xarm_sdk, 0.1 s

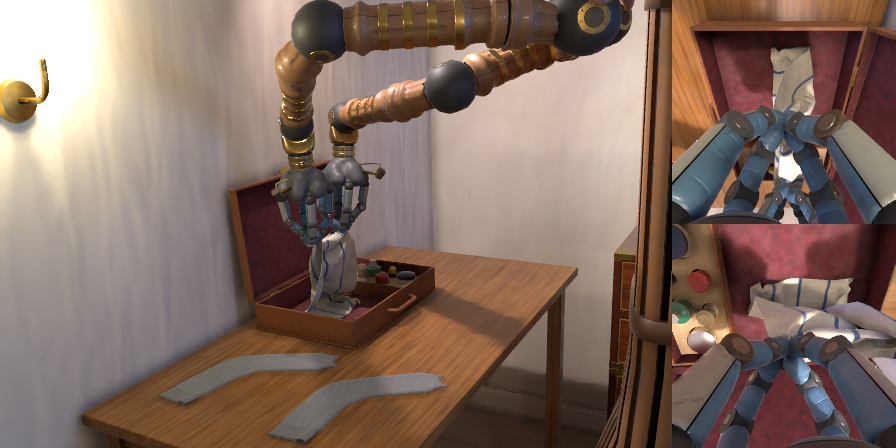R 702 -96 1013, 2 10 -99, 80 59 8, 0, tips 0 -6 177, 10 6 178, -1 14 171, -16 1 175. L 723 59 1023, -1 -10 -99, 80 59 -7, 0, tips 0 8 179, 9 -1 179, 1 -11 179, -12 0 179. Base. Camera -35 1590 1484, 40 -88 -25, -92 -40 -5
right.set_servo_cartesian([702.0, -95.8, 1013.5, 175.6, -4.0, 126.8])
right.set_gripper_position(0)
right.move_thumb(0.0, -5.8, 176.7)
right.move_index(9.9, 6.4, 178.3)
right.move_middle(-1.3, 13.9, 171.3)
right.move_ring(-15.8, 1.4, 175.3)
left.set_servo_cartesian([722.9, 59.0, 1023.3, -175.8, 4.3, 126.9])
left.set_gripper_position(0)
left.move_thumb(0.0, 7.8, 178.7)
left.move_index(9.3, -1.0, 179.1)
left.move_middle(1.3, -11.2, 178.9)
left.move_ring(-11.7, 0.5, 178.7)
base.move(0.0, 0.0, 0.0)

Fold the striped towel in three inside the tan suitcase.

right.set_servo_cartesian([708.1, -97.5, 1016.6, 174.2, -2.6, 128.4])
right.move_thumb(0.0, 15.2, 161.8)
right.move_index(-25.2, 0.2, 151.4)
right.move_middle(0.3, -3.4, 159.7)
right.move_ring(11.9, 0.1, 156.4)
left.set_servo_cartesian([729.1, 57.2, 1025.8, -177.4, 6.2, 124.5])
left.move_thumb(0.0, -17.3, 160.9)
left.move_index(-27.8, -0.3, 150.6)
left.move_middle(-0.4, 24.6, 151.2)
left.move_ring(23.7, -0.3, 152.4)
base.move(-0.1, -0.1, 0.0)
